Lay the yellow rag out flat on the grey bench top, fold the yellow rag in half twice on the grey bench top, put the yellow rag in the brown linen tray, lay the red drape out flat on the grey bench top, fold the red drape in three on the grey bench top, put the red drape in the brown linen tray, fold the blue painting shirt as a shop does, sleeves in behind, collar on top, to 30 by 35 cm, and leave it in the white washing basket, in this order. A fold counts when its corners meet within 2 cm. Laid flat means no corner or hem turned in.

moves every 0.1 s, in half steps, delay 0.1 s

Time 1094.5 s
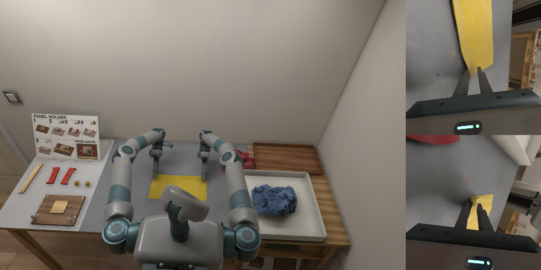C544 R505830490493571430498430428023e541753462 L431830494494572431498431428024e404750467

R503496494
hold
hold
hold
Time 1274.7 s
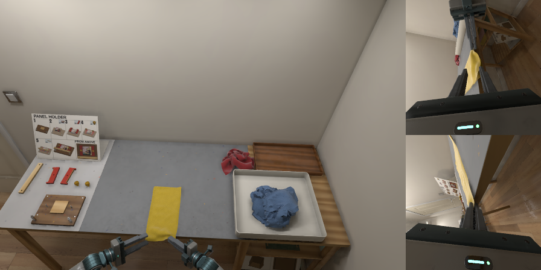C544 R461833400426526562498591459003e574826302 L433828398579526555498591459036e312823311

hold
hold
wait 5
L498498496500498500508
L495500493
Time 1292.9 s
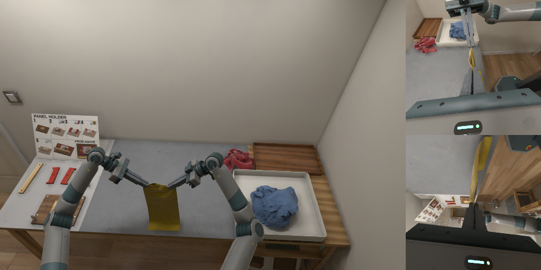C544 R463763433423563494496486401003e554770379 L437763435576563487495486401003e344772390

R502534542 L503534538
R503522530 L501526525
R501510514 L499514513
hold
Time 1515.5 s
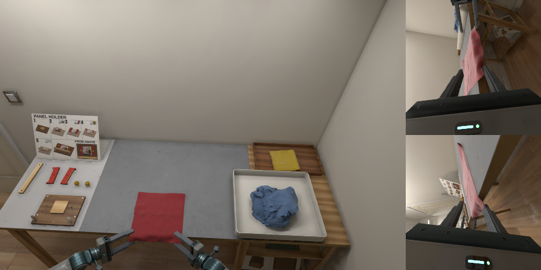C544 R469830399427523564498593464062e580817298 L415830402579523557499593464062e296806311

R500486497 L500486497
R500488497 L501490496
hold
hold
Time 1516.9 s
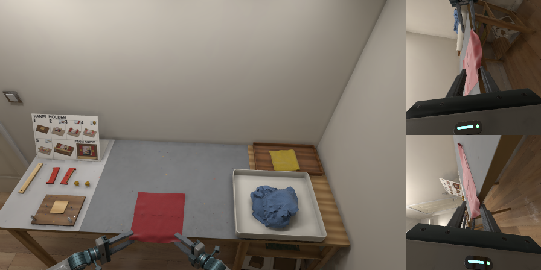C544 R470830399426523563498593464044e582815298 L415829401579524556498593464044e295805311

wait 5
R499498499
hold
hold
R499498499
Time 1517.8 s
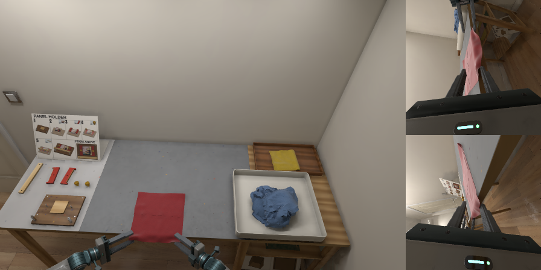C544 R470830399426523563498593464044e581816298 L415829401579524556498593464044e295805311

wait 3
R500504494500500500483 L503506494501500499483
R501508490 L504512493
R501508490 L502512491
hold
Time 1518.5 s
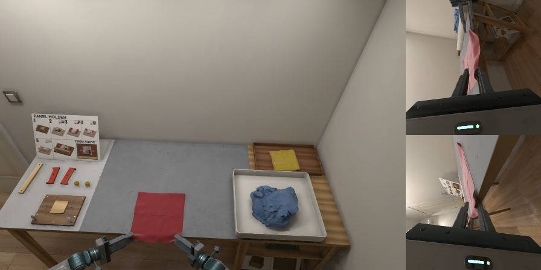C544 R469830398426523563498593464027e581816298 L415830401579523556498593464027e295805310

L500502497
hold
hold
hold
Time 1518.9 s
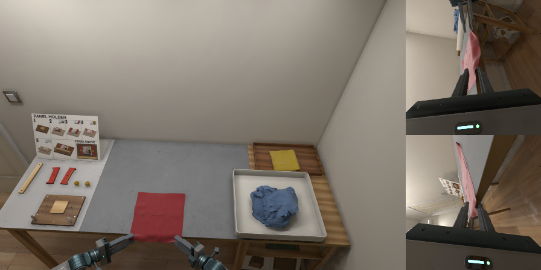C544 R469831398426523563498593464027e581816297 L415831400579523556498593465027e295806310

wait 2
R501506496503500500484 L501506496500500500484
R501512496 L501512493
R501512496 L501512493
R501506496
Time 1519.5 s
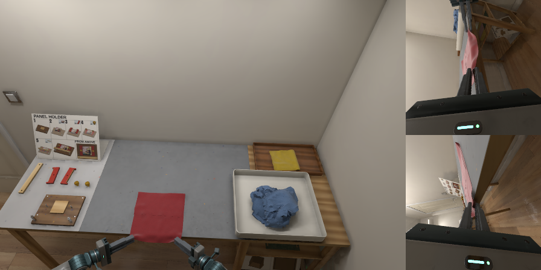C544 R470832397426523563498594465011e581816297 L415832400579523556498593464011e295806309

hold
hold
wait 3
R499502499500500500495 L500502497500500500495
R497506497497500500495 L500504497500498500495
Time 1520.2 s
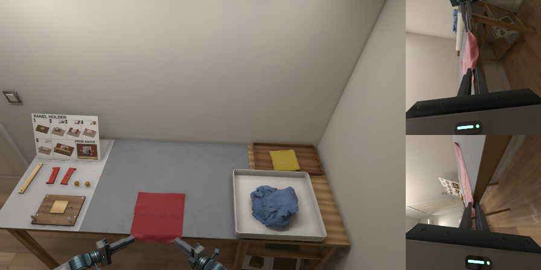C544 R470833397426523564498594465011e581817296 L415833400579523556498593464011e296807309

R497508497 L500506497500498500495
R500504497500500500495
L499500499500500500500
hold
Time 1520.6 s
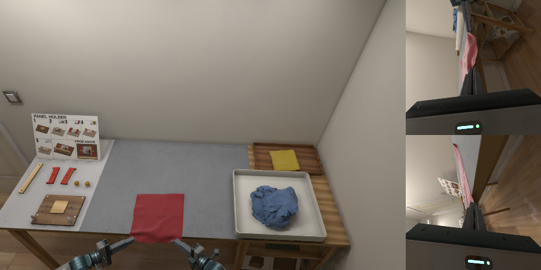C544 R469834397426523563498593464002e581817296 L415834399579523557499593464002e296808308

R500498497500500500500
hold
hold
hold
R500488503494500500500 L499490501494500500500
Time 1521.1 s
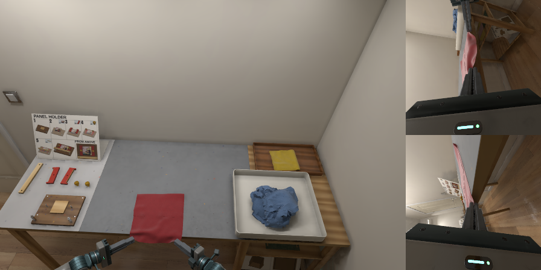C544 R469834397426523563498593464002e581817296 L415834399579523557499593464002e296807308

R500478506489500501500 L499482504489500501500
R501464511479502500500 L498468509479498502500
R499458516472504499500 L498460514470498503500
R500452521466504499500 L495454520463496505500
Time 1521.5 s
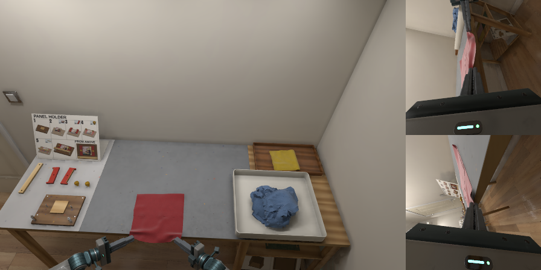C544 R469830399427529562498590455002e581816300 L414830401578529555498589455002e295804312

R501454525462504498500 L495454523462496506500
R500458527462504498500 L496456526462496506500
R499462528460504496500 L497460527462496506500
R497468530460504496500 L497464530462496506500
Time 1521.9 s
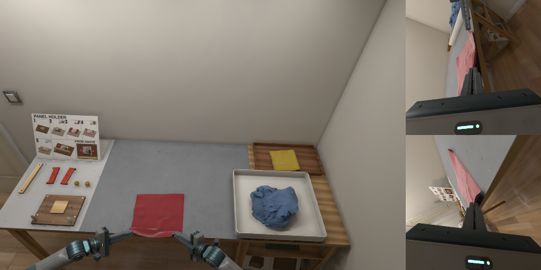C544 R469823403429542556497578438002e581812312 L414823405576543549497578437002e294798322

R497472533460504496500 L497470530462496506500
R499476531462504498500 L497474533462496506500
R500478530462504498500 L497478533461496505500
R501480531462504498500 L497482533461496505500
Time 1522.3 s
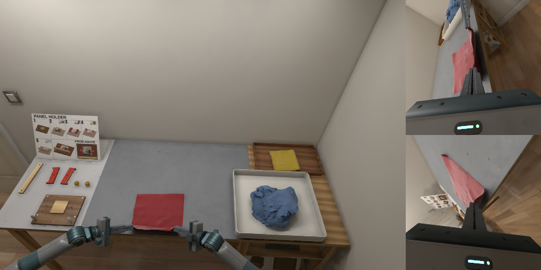C544 R469820408430553548497565424002e579809322 L413820410574553541496564424002e296795330

R501482531460502499500 L499484531461496505500
R500484533460502499500 L497486530461498505500
R500486533462502498500 L500488527462500506500
R498490526469500499500 L500490521469500504500
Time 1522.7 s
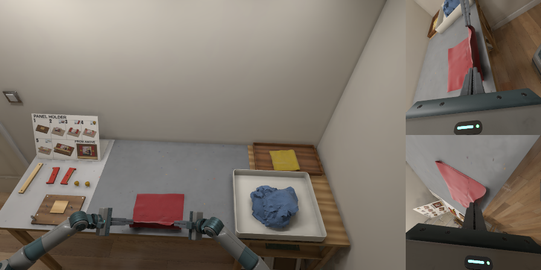C544 R469817414431563536496546411002e576804335 L413818416572563530497546411002e300793341

R498492517477500498500 L501494514478500504500
R499494507 L500496508
L500496503
hold
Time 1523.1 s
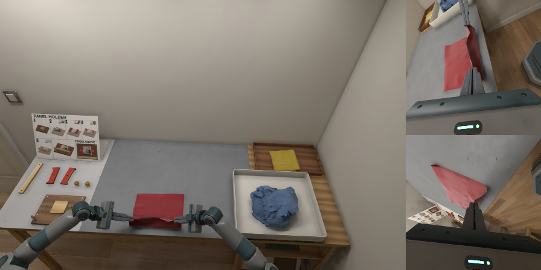C544 R469816417432568528496535406002e572801343 L413817419570568521496534406002e304791349

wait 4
R501500499
hold
hold
hold
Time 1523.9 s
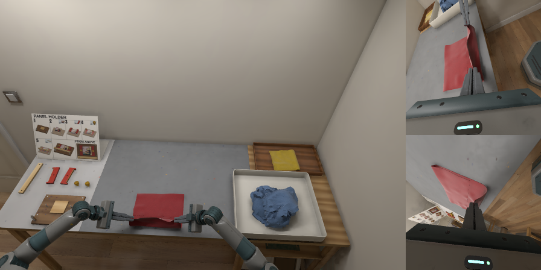C544 R469817417432568528496535406002e572801343 L413817419570568521496534406002e304791349

B501500500
B508500500
R500498500 B520500500
B533500501
R500504506497500500500 B542500501
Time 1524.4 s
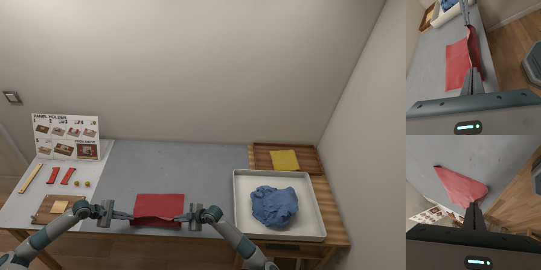C544 R469816422432567528496535406002e572801351 L413816423570568522496535406002e305791356

R500502503 B546500501
B543500500
L500494494500500500500 B534500500
B521500500
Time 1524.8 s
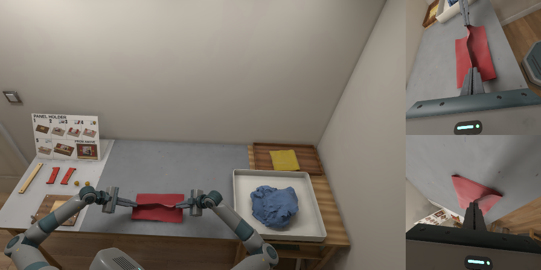C544 R470817440432568527496534406002e573801366 L414817442570568521496534406002e305791371

hold
L500494492
hold
hold
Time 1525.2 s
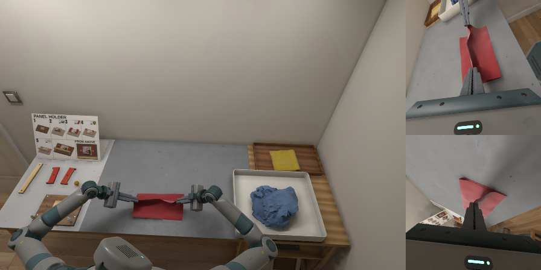C544 R470816444432568527496534406002e573801371 L414817446570568521496534406002e305790376

hold
hold
hold
hold
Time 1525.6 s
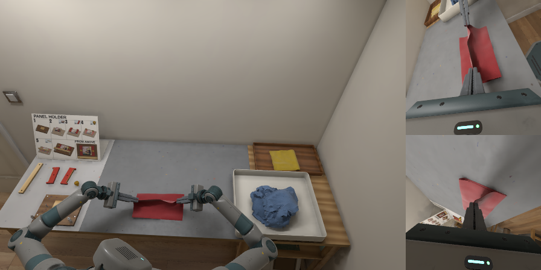C544 R470817445432568527496534406002e573801371 L414817446570568521496534406002e305791376

hold
hold
R500502503494500500500 L500500503494500500500
R497502506489500501500 L502502507489500501500
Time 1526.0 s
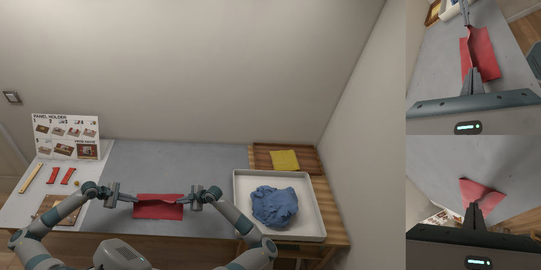C544 R470817445432568527496534406002e573801371 L414817446570568521496534406002e305791376

R498504511482500499500 L499504513482500502500
R498508517474500498500 L498506517473500503500
R501510520469500499500 L498508520469500504500
R500510521466500499500 L500510521468500503500
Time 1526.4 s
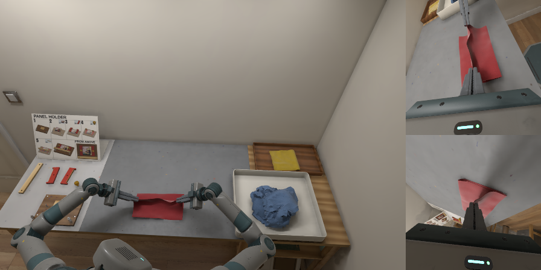C544 R470818446432570521496526403002e571800374 L414818448570570515496525403002e308790379

R501510520466500499500 L497510521468498503500
R501510520466500499500 L498510520468498503500
R499510518467500497500 L498510520468498506500
R499512518467502497500 L499512518468500506500
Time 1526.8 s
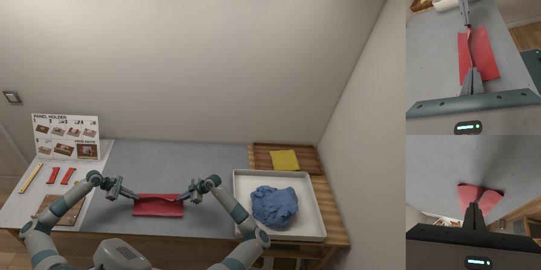C544 R470820451432573506496504400002e564797383 L413820452569573500496504400002e315789388

R501514520467502497500 L498512520468500506500
R501514520466500499500 L497514521466500504500
R501514520466500499500 L497514521466500504500
R501514520466500499500 L500516521466500504500
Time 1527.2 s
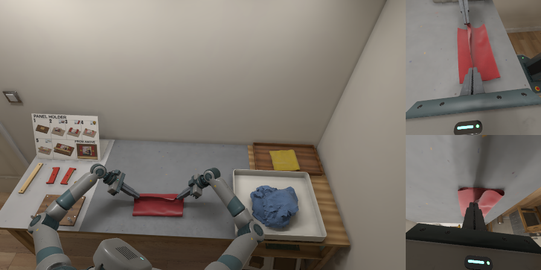C544 R470822454432573494496488401002e559795388 L413822455567573488496488401002e321788394

R502514521467500497500 L500516521468500506500
R502516521467500497500 L501516523468500506500
R501514523467500497500 L500514521468500506500
R500516521467500497500 L498514520468500506500
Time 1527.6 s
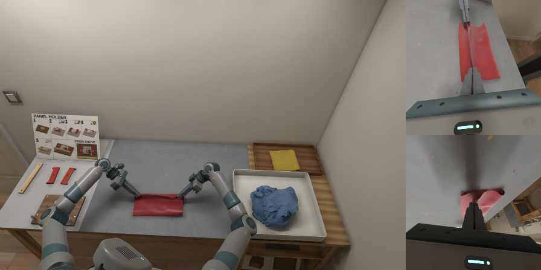C544 R470825458433571478496466406002e549791397 L413825460565571472496467406002e333786403

R500514521467498497500 L499516518468502506500
R499514518469498496500 L499518518469502504500
R499512516476498497500 L499512516475502504500
R502508510481500497500 L499508510482502505500
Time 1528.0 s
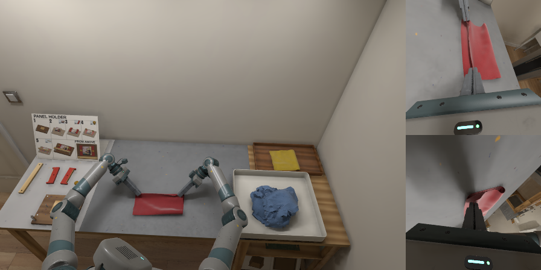C544 R470828461433566466497451413002e540788403 L413828463563567461496452412002e342784409

L499502504490500505500
R503498500496500499500 L500500500
R500498497 L500498497499500501500
L500498497
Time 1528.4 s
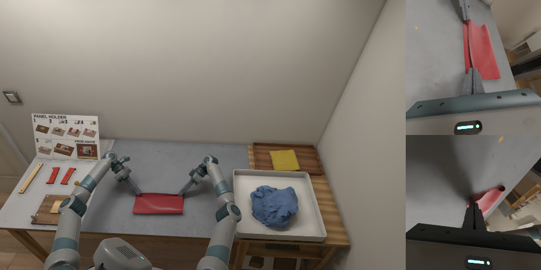C544 R470829463434564460496444417002e534785406 L413829464562564455497445417002e348782412

hold
hold
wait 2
R501496496
R503496494
